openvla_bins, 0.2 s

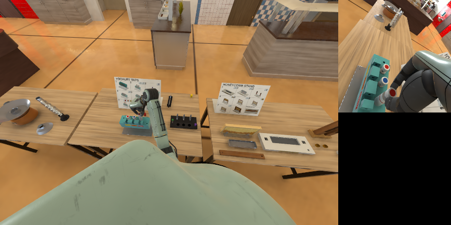R -222 8 830, 0 57 82, -92 -33 23, 9, tips 20 35 148, 21 72 150, 8 54 75, -14 51 68. Base. Head 53 55. Camera 902, 0 -57 -82

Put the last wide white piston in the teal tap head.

128 140 144 128 128 128 0 128 128 128 128 128 128 128 128 128 128 128 128 128 128 128 128 128
